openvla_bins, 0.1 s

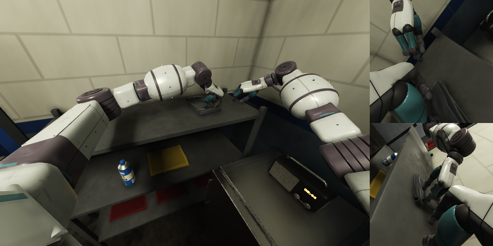R 331 -143 764, -18 43 88, -98 -18 -11, 13, tips 22 34 153, 23 81 155, 9 55 93. L 165 -106 774, -11 61 78, -93 21 -29, 24, tips 21 -27 153, 23 -89 155, 8 -54 93. Head 25 33. Camera 1563, 0 -84 -54

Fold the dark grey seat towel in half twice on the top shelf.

128 128 128 128 128 128 27 128 128 128 128 128 128 128 128 128 128 128 128 128 128 128 55 128 128 128 128 128 128 128 128 128 128 128
